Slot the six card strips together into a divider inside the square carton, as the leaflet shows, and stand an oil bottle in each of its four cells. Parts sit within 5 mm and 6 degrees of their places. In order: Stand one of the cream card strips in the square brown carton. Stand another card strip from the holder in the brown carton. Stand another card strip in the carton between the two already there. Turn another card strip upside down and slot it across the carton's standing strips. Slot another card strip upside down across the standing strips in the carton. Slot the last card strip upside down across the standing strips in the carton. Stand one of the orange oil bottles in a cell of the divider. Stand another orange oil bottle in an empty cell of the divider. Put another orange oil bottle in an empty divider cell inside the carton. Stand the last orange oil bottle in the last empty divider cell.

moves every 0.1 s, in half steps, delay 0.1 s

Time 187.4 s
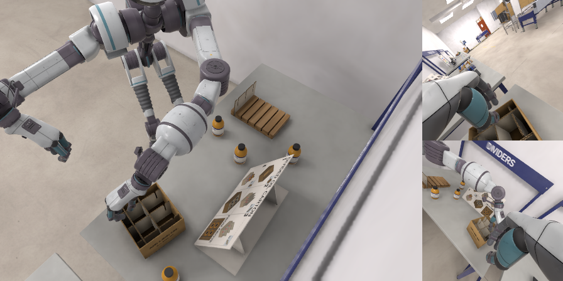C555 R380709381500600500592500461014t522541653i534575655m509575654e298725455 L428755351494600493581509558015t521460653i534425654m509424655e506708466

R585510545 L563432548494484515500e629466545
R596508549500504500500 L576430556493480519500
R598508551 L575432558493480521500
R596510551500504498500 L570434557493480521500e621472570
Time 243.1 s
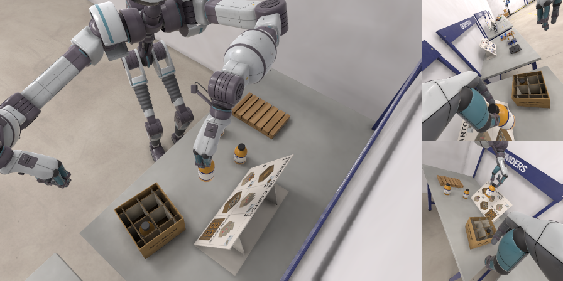C555 R382714357500600500599500488018t522531653i523585655m509554592e319726437 L496712375500600501531499595011t522465653i524421655m509446582e558668502

L410540448498488500500e432502445
L414550449498488500500e432508447
L419556453498488498500e430512447
L419560455498488498500e428518449
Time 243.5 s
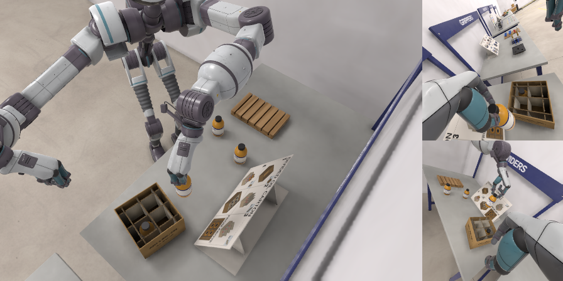C555 R382714357500600500599500488018t522531653i523585655m509554592e319726437 L477721364499600501523499597011t522465653i524421655m509446582e543669489

L421562454498488500500e424520450
L428560457498490500500e432522459
L439556464498490498500e436526460
L461548477e461522477
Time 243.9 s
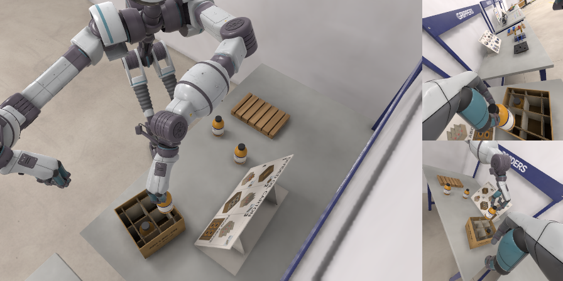C555 R382714357500600500599500488018t522531653i523585655m509554592e319726437 L460734355499600501515499599011t522465653i524421655m509446582e527673479

L482540488e486526488
L499522496e503522495
hold
hold
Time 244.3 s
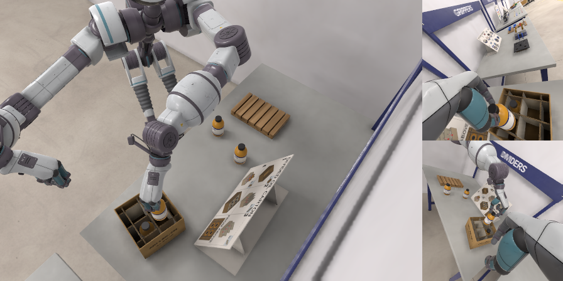C555 R382714357500600500599500488018t522531653i523585655m509554592e319726437 L457741353500600500513500599011t522465653i524421655m509446582e522679475

hold
hold
hold
R500500500
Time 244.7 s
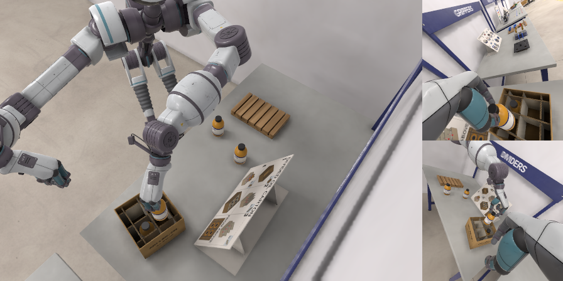C555 R382714357500600500599500488018t522531653i523585655m509554592e319726437 L456741353500600500513500599011t522465653i524421655m509446582e522679475

hold
L500500500
L498506498
L497514496498498500500e504518497
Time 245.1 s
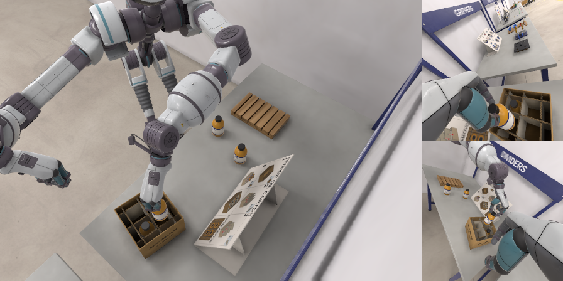C555 R382714357500600500599500488018t522531653i523585655m509554592e319726437 L457741353500600500513500599011t522465653i524421655m509446582e522679475

L500518498e510528497
L502518500e510528497
L502516500e504516497
L498524500e502512500
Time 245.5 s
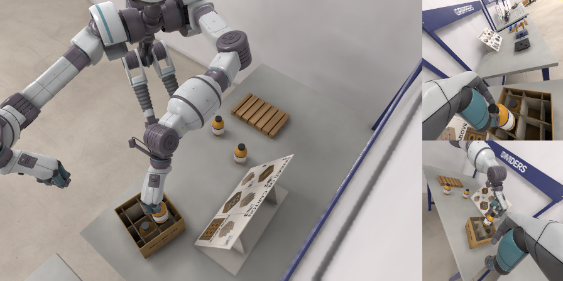C555 R382714357500600500599500488018t522531653i523585655m509554592e319726437 L457745352500600499512501599011t522465653i524421655m509446582e523684474

L498532500
L500546500
L500556500
L500556500
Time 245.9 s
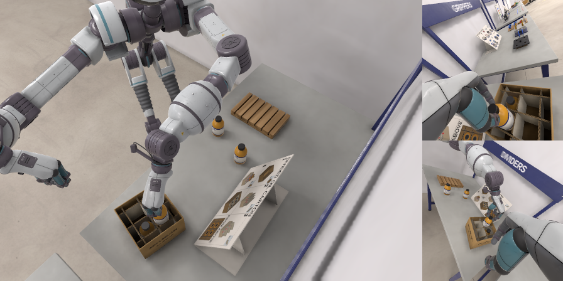C555 R382714357500600500599500488018t522531653i523585655m509554592e319726437 L456754352500600499512501599011t522465653i524421655m509446582e523688474

L500554500e499526494
L500552500e500520498
L498544500e500520498
L498536502e499522496
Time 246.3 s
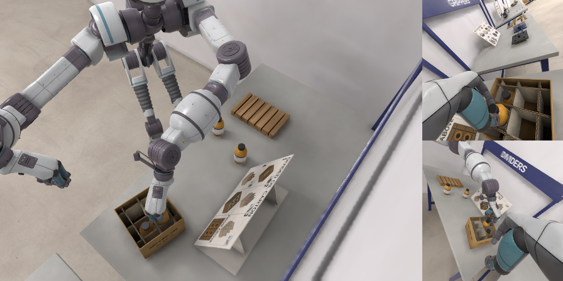C555 R382714357500600501599500488018t522531653i523585655m509554592e320726437 L456767352500600499512501599011t522465653i524421655m509446582e523695473

L500524500
L500518500
L500514502e506526499
L500512500e508532501
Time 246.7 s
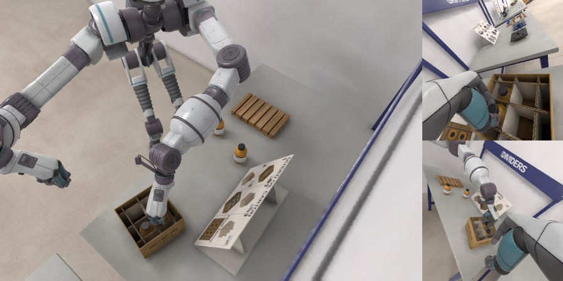C555 R382714357500600500599500488018t522531653i523585655m509554592e319726437 L456771352500600499512501599011t522465653i524421655m509446582e523697472

Le502518498
L500500500
hold
hold
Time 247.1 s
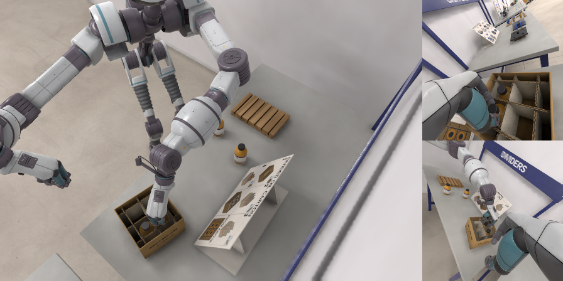C555 R382714357500600500599500488018t522531653i523585655m509554592e319726437 L456772352500600499512501599011t522465653i524421655m509446582e524701472

L500500500t502484496i502515495
Lt501495499i501505499
Lt500501500i500499500
hold
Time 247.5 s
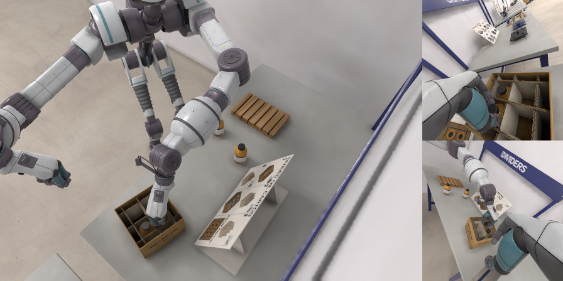C555 R382714357500600500599500488018t522531653i523585655m509554592e319726437 L456772352500600499512501599012t522465653i524420655m509446582e524701472

Lt500501500
Li500499500
Lt500503500i499498500
Li499497500
hold
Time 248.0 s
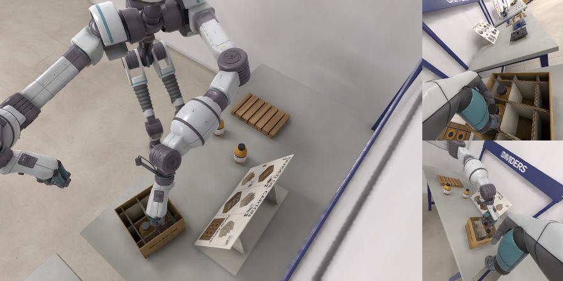C555 R382714357500600500599500488018t522531653i523585655m509554592e319726437 L456772352500600499512501599016t522468653i523418655m509446582e524701472

hold
Lt500499500
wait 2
L500490500
L500480500
